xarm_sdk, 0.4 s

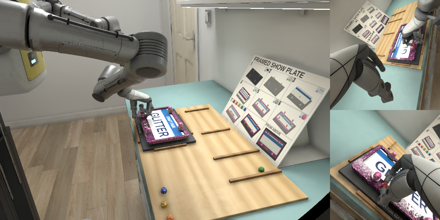R 449 149 44, 1 0 -100, 98 18 1, 4, tips 18 38 122, 18 68 123, 7 48 68, -11 47 60. L 431 387 211, 0 0 -100, -71 71 0, 18, tips 16 -27 122, 17 -75 124, 7 -47 80, -11 -43 72. Base. Camera 364 -862 500, 17 91 -39, 98 -21 -7
right.set_servo_cartesian([449.1, 149.4, 44.2, 179.6, 0.2, 100.5])
right.set_gripper_position(30)
right.move_thumb(17.6, 38.0, 122.0)
right.move_index(18.3, 67.6, 122.9)
right.move_middle(7.2, 48.2, 67.9)
right.move_ring(-10.8, 47.1, 60.2)
left.set_servo_cartesian([430.8, 386.7, 211.4, 179.8, -0.1, -134.8])
left.set_gripper_position(149)
left.move_thumb(15.7, -26.5, 122.1)
left.move_index(17.4, -74.7, 124.0)
left.move_middle(6.5, -47.0, 80.3)
left.move_ring(-10.7, -43.1, 71.6)
base.move(0.0, 0.0, 0.0)

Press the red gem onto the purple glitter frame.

right.set_servo_cartesian([449.1, 149.5, 44.0, 179.7, 0.1, 100.6])
right.set_gripper_position(42)
right.move_thumb(17.6, 36.6, 121.9)
right.move_index(18.3, 68.7, 123.0)
right.move_middle(7.2, 48.2, 67.8)
left.set_servo_cartesian([430.9, 386.6, 211.4, 179.8, -0.1, -134.8])
left.set_gripper_position(147)
left.move_thumb(15.4, -26.7, 122.0)
left.move_index(16.6, -74.4, 123.5)
left.move_middle(6.5, -47.1, 81.0)
left.move_ring(-10.7, -43.1, 71.7)
base.move(-0.1, -0.1, 0.0)
